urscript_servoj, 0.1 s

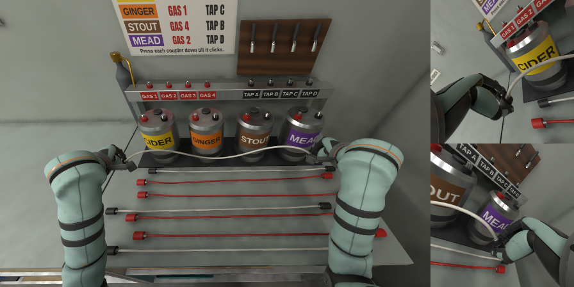R joints 34 14 14 131 45 -130 68, 532 -323 149, 26 2 -96, 88 -40 23, 15, tips 13 26 104, 18 53 105, 4 54 105. L joints 30 12 8 134 39 -129 74, 520 274 141, 28 0 -96, -85 -46 -24, 16, tips 13 -25 104, 19 -53 105, 3 -54 105. Torso joints 175. Base. Head 0 32. Camera 214 -19 533, 70 1 -71, 0 -100 -1
servoj([0.5944, 0.2460, 0.2396, 2.2894, 0.7877, -2.2697, 1.1837]) # right
rq_move(207) # right
set_thumb([0.013, 0.026, 0.104]) # right
set_index([0.018, 0.053, 0.105]) # right
set_middle([0.004, 0.054, 0.105]) # right
servoj([0.5272, 0.2143, 0.1354, 2.3373, 0.6734, -2.2451, 1.2879]) # left
rq_move(206) # left
set_thumb([0.013, -0.025, 0.104]) # left
set_index([0.019, -0.053, 0.105]) # left
set_middle([0.003, -0.054, 0.105]) # left
set_torso([0.175])
set_base([0.000, 0.000, 0.0000])
set_head([-0.0009, 0.5575])

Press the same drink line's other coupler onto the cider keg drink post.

servoj([0.6133, 0.2137, 0.2614, 2.3023, 0.7733, -2.2566, 1.2372]) # right
rq_move(253) # right
set_thumb([0.018, 0.062, 0.084]) # right
set_index([0.016, 0.027, 0.093]) # right
set_middle([0.004, 0.040, 0.099]) # right
servoj([0.5343, 0.2216, 0.1309, 2.3565, 0.6806, -2.2414, 1.3847]) # left
rq_move(254) # left
set_thumb([0.016, -0.052, 0.093]) # left
set_index([0.017, -0.037, 0.098]) # left
set_middle([0.004, -0.044, 0.101]) # left
set_base([0.000, 0.000, -0.0003])
